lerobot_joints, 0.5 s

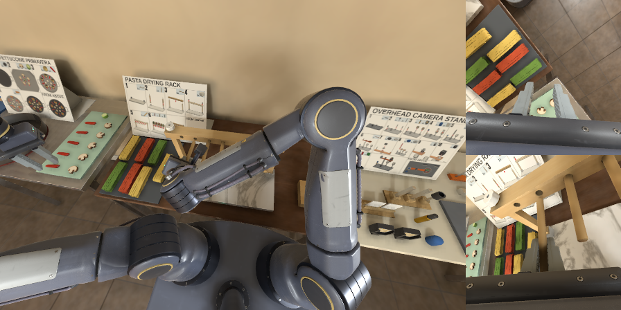R joints -38 54 49 110 -102 73 -31, 319 216 240, 70 32 -63, -2 -88 -47, 11. L joints -58 -43 -65 82 118 -105 -159, 212 599 302, 0 0 -100, -72 69 0, 30. Torso joints 530. Base. Camera 41 14 732, 55 9 -83, 16 -99 0
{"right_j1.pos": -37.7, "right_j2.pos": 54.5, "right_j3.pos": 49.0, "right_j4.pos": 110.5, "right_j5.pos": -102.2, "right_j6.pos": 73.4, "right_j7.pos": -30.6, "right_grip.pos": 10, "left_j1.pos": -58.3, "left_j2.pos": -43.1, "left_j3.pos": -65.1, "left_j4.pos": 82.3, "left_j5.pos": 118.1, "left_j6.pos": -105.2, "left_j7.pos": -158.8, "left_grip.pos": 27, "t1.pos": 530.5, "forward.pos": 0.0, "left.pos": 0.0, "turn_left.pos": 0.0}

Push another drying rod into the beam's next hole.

{"right_j1.pos": -35.8, "right_j2.pos": 53.9, "right_j3.pos": 48.3, "right_j4.pos": 110.2, "right_j5.pos": -103.3, "right_j6.pos": 71.5, "right_j7.pos": -32.4, "right_grip.pos": 0, "left_j1.pos": -58.3, "left_j2.pos": -43.1, "left_j3.pos": -65.1, "left_j4.pos": 82.3, "left_j5.pos": 118.1, "left_j6.pos": -105.2, "left_j7.pos": -158.8, "left_grip.pos": 27, "t1.pos": 530.5, "forward.pos": 0.0, "left.pos": 0.1, "turn_left.pos": 0.0}
